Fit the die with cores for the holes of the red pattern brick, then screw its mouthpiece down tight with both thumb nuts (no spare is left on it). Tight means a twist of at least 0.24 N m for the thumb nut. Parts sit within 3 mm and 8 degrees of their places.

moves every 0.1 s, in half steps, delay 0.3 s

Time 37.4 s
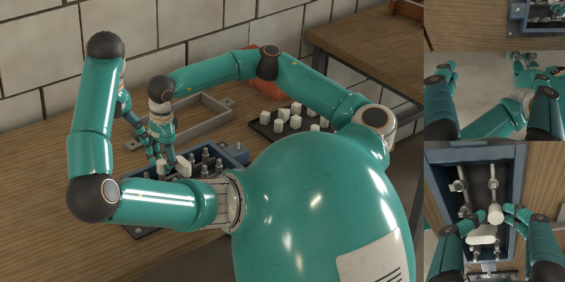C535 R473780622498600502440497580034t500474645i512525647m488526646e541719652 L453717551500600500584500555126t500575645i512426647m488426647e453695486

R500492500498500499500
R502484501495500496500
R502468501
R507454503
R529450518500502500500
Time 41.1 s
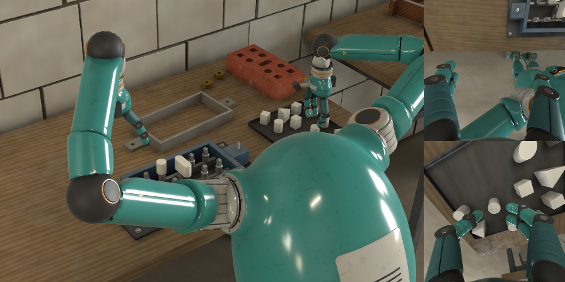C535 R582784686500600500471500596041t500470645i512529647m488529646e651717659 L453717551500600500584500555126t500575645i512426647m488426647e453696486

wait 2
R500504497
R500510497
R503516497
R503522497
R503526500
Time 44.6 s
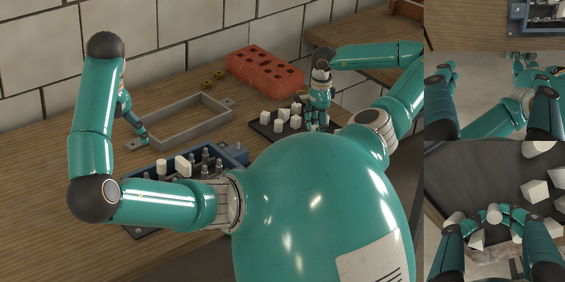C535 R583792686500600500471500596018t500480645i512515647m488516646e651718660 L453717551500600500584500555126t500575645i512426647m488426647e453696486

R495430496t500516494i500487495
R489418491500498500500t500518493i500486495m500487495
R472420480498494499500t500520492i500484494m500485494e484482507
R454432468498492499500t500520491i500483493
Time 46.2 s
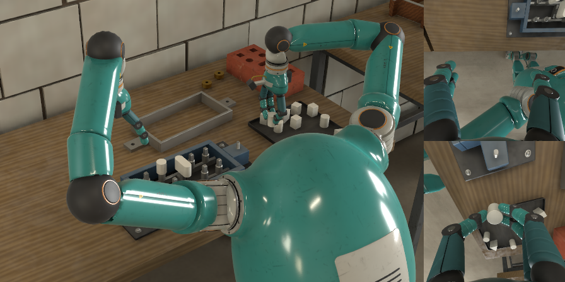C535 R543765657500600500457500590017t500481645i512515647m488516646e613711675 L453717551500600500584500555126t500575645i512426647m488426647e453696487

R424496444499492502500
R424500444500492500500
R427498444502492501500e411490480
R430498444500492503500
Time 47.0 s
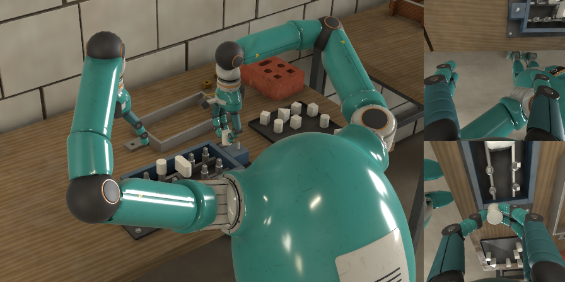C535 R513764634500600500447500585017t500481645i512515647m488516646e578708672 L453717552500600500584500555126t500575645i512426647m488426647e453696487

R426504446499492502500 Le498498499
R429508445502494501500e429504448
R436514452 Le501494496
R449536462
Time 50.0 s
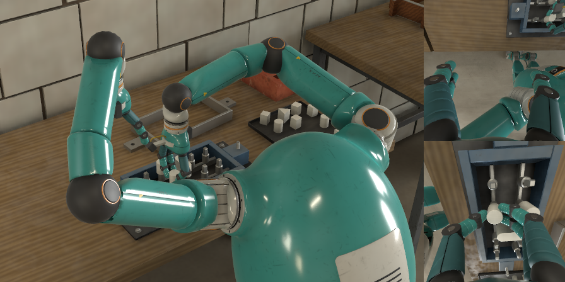C535 R482779610496600501440497580017t500481645i512515647m488516646e544714653 L453717551500600500584500555126t500575645i512426647m488426647e453696487

Rt500518492i500485494m500486494
Rt500520491i500484493m500485494
Rt500510496i500492497m500492497
Rt500499500i500500501m500500501
Rt500498500i500501500m500501500
Rt500497500i500503500m500503500
Rt500497500i500504499m500504499
Rt500492500i500511499m500509499
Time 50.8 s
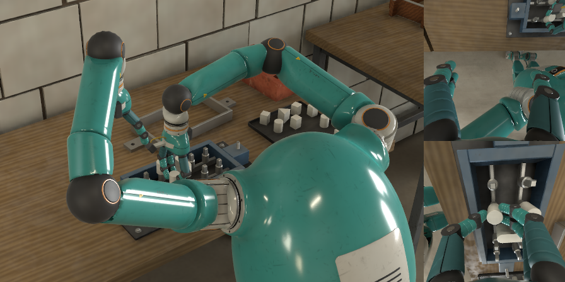C535 R482780610496600501440497580019t500480645i512516647m488517647e544715653 L453717551500600500584500555126t500575645i512426647m488426647e453696487

Rt500492500i500512500m500510500
Rt500495500i500509500
hold
hold
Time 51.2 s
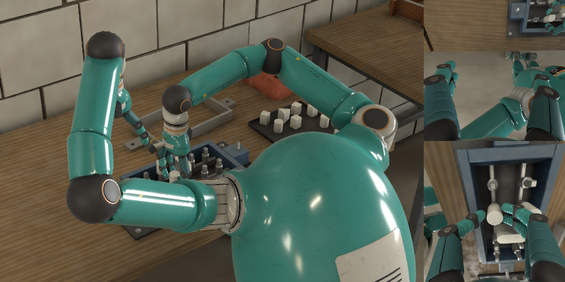C535 R482780609496600501440497580032t500474645i512523646m488523646e544715653 L453717551500600500584500555126t500575645i512426647m488426647e453696487

R500496500498500499500
R500488500497500495500
R502474501498500493500
R500456503
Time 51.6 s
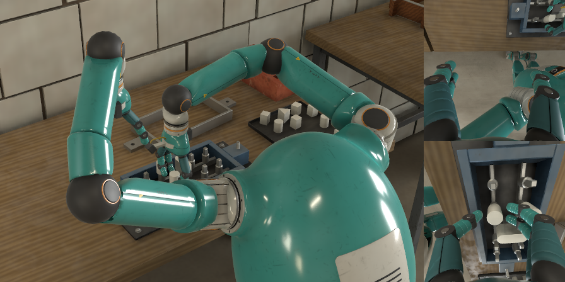C535 R482780609497600501440497580041t500470645i512529647m488528646e544715653 L453717551500600500584500555126t500575645i512426647m488426647e453696487

R512450517500502500500
R529452541500508500500
R544466563500516500500
R551484574500524500500
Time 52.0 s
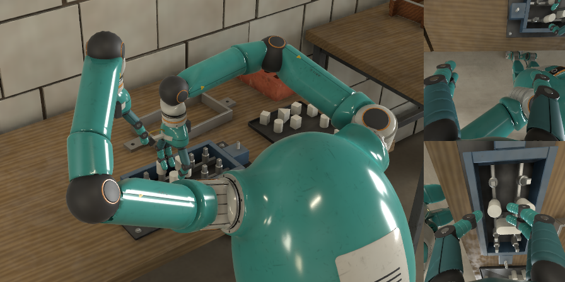C535 R482773610500600500440500580041t500470645i512529647m488528646e544713652 L453717551500600500584500555126t500575645i512426647m488426647e453696487

R553498578498528499500
R550504578500528497500
R548504577501528498500
R552502575501528498500
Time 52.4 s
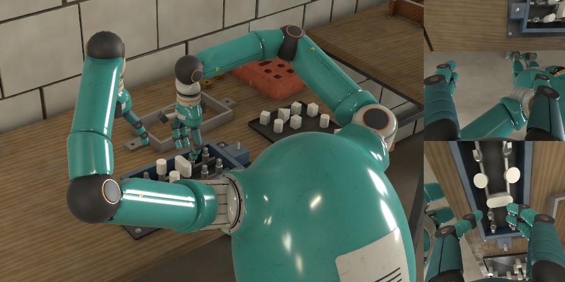C535 R492767624499600500452500588041t500470645i512529647m488528646e555709661 L453717552500600500584500555126t500575645i512426647m488426647e453696487

R554502577500528500500e573496530
R552504575500528500500
R551504574500530500500
R549506573500530497500
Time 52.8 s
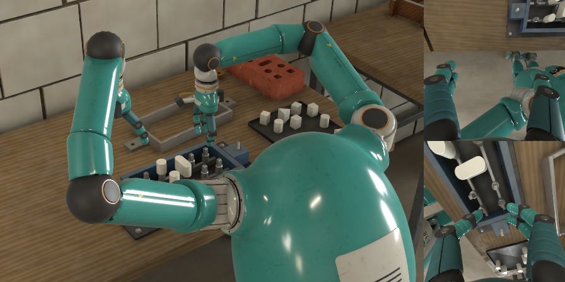C535 R503768640500600500471500596041t500470645i512529647m488528646e569710670 L453717551500600500584500555126t500575645i512426647m488426647e453696487

R549506573501528498500
R551506574500528500500
R552506575500528500500
R551504577500528500500e559500504
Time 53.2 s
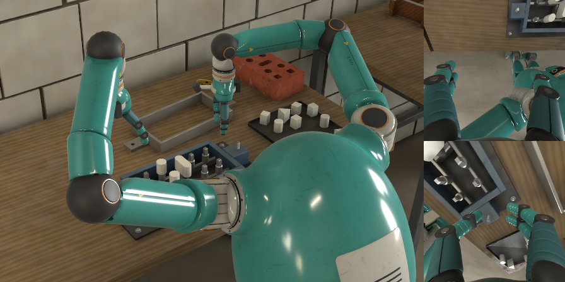C535 R514769656500600500493500600041t500470645i512529647m488528646e584711675 L453717552500600500584500555126t500575645i512426647m488426647e453695486

R550502576500528500500
R551500574501528498500
R554500577501528498500
R555504575500528500500
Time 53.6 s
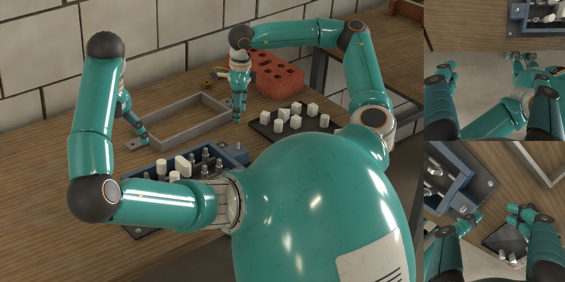C535 R526770675500600499517501599041t500470645i512529647m488528646e601712677 L453717552500600500584500555126t500575645i512426647m488426647e453696487

R555510575500528500500
R552518573501528498500
R544532563501522498500e527510498
R535544549
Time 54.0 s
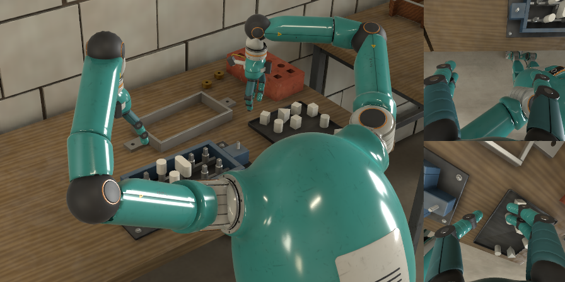C535 R538771691499600499537501593041t500470645i512529647m488528646e611714677 L453717551500600500584500555126t500575645i512426647m488426647e453696487

R522548530
R512546517
R502530507
R499516502
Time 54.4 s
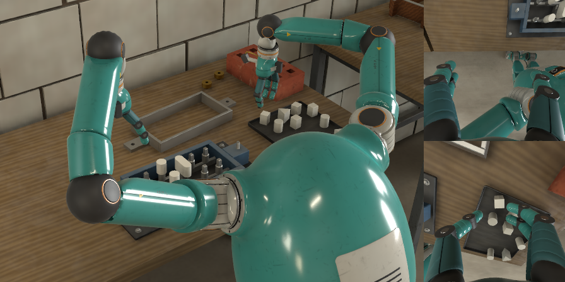C535 R545778701500600500546500589041t500470645i512529647m488528646e615716676 L453717551500600500584500555126t500575645i512426647m488426647e453696486

R500506500
R500502500
hold
hold
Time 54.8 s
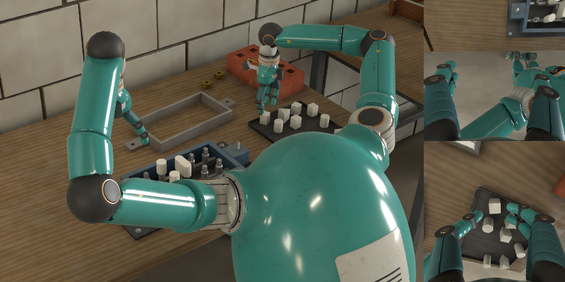C535 R546784703500600500546500589041t500470645i512529647m488528646e616719677 L453717551500600500584500555126t500575645i512426647m488426647e453696487

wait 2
R500504500t500502500i500498500m500499500
R502508501t500509498i500493499m500494499
R503516500t500503500i500497500m500498500
R503522500t500510497i500491498m500491498
R502526501t500496501i500502500m500502501
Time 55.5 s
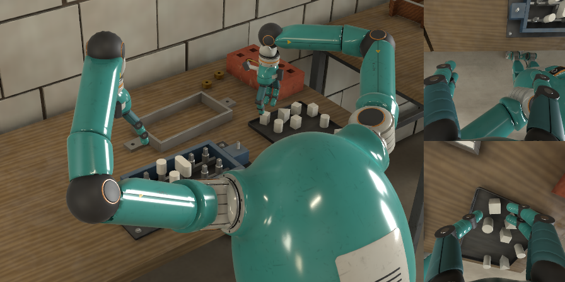C535 R546784703500600500546500589041t500471645i512529647m488528646e616719677 L453717551500600500584500555126t500575645i512426647m488426647e453696487

R499524502i500503501
R499520502
R500516500
R500510500
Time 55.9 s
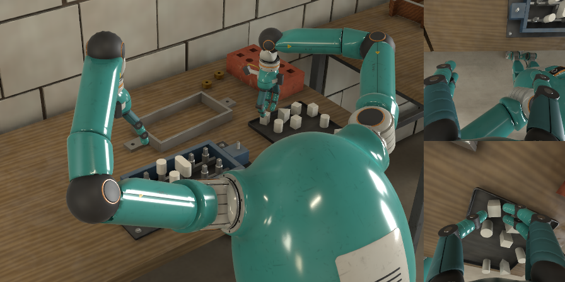C535 R546789703500600500546500589030t500476644i512524646m488524646e616722678 L453717551500600500584500555126t500575645i512426647m488426647e453696487

hold
hold
R500500500
hold
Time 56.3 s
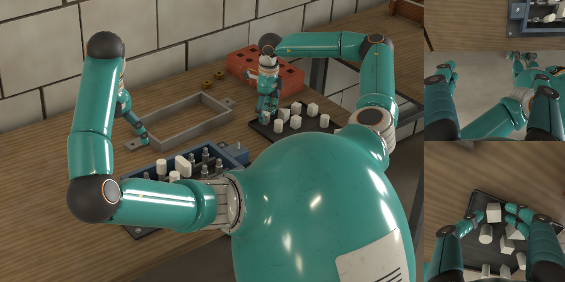C535 R546792703500600500546500589037t500472645i512527647m488527647e616723678 L453717551500600500584500555126t500575645i512426647m488426647e453696487

hold
Rt500504500i500495500m500495500
hold
Rt500504500i500494500m500495500
Rt500504500i500494500m500495500
Rt500504500i500494500m500495500
Rt500504501i500494500m500495500
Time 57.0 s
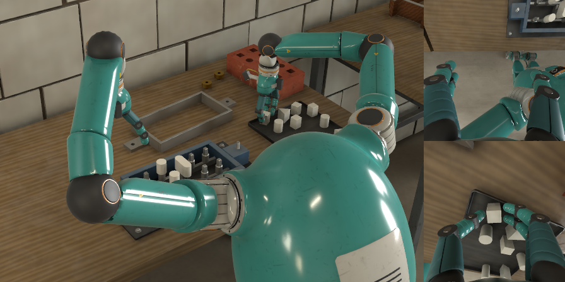C535 R546792703500600500546500589030t500475645i512523647m488523647e616723678 L453717551500600500584500555126t500575645i512426647m488426647e453696487

Rt500504501i500494500m500495500
Rt500501500i500498500m500499500
Rt500508497i500493497m500494498
Rt500516493i500487494m500488495
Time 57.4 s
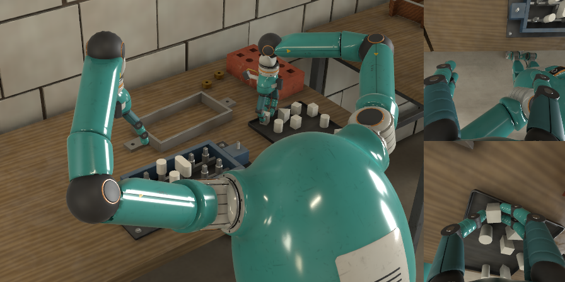C535 R546792703500600500546500589021t500479646i512517647m488518647e616723678 L453717551500600500584500555126t500575645i512426647m488426647e453696487

Rt500522490i500483492m500484493
hold
Ri500483493m500484494
hold
hold
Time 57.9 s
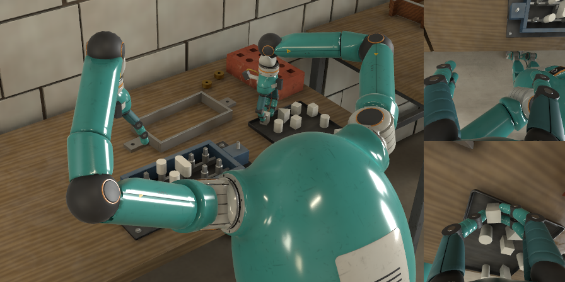C535 R546792703500600500546500589018t500481645i512516646m488517646e616723678 L453717551500600500584500555126t500575645i512426647m488426647e453696487

R500492500
R500482500500500503500
R502464501
R503448500
R498428493500496500500e498466493
R488416486501492498500
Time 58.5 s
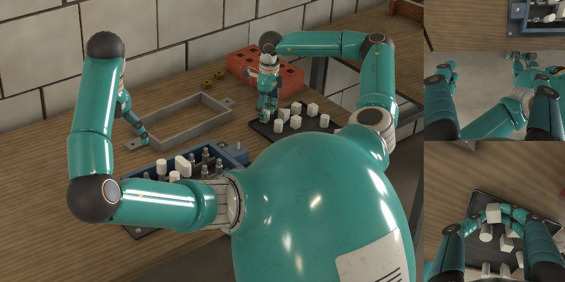C535 R546789703499600500546500589018t500481645i512516646m488517646e616722678 L453717552500600500584500555126t500575645i512426647m488426647e453696487

R473422470500484500500
R458442456498476499500
R445458443500474500500
R436476433500474500500
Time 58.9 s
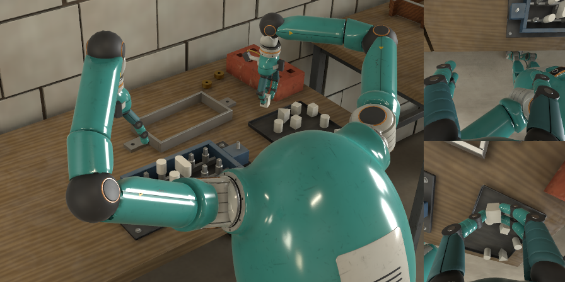C535 R545773701499600501542500591018t500481645i512516646m488517646e617716676 L453717551500600500584500555126t500575645i512426647m488426647e453695486

R433490431500474500500
R433494431500474500500e442488499
R434496432500476500500
R434494432500476500500
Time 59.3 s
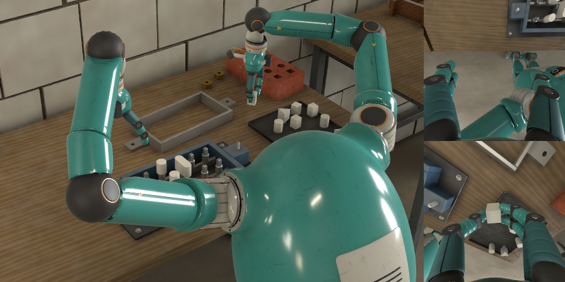C535 R533766688499600500523500597018t500481645i512516646m488517646e609713676 L453717551500600500584500555126t500575645i512426647m488426647e453695486

R433496433500474500500
R431494432500474500500
R431496432500474500500e426492484
R433498431500474500500 Le500506503
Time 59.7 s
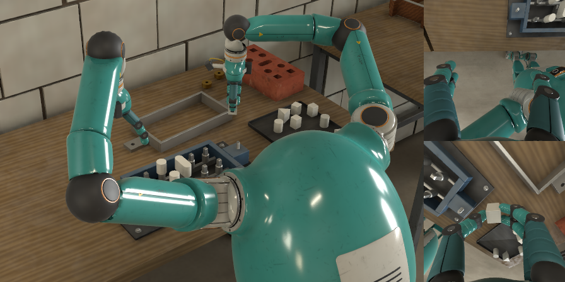C535 R516765672499600500502500600018t500481645i512516646m488517646e591711676 L453717551500600500584500555126t500575645i512426647m488426647e453695486

R435498430499474502500e429496476
R438500430500474500500 Le500504503
R437492432500474500500e430494469
R435492430500474503500
